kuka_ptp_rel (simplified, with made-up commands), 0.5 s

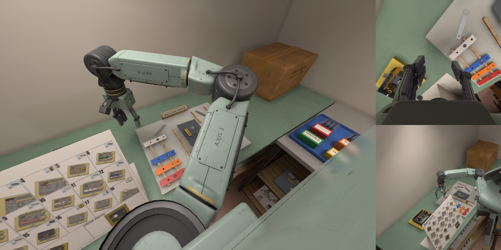R joints 61 108 -80 109 -70 92 -83, 679 -25 138, 1 1 -100, -73 -68 -2, 61. Torso joints 618. Base. Head -30 48. Camera 224 -39 546, 58 -34 -74, -50 -87 0

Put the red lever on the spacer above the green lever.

PTP_REL {A1 14.02, A2 2.44, A3 4.96, A4 10.55, A5 4.35, A6 -0.89, A7 12.59}
GRIP(50.9)
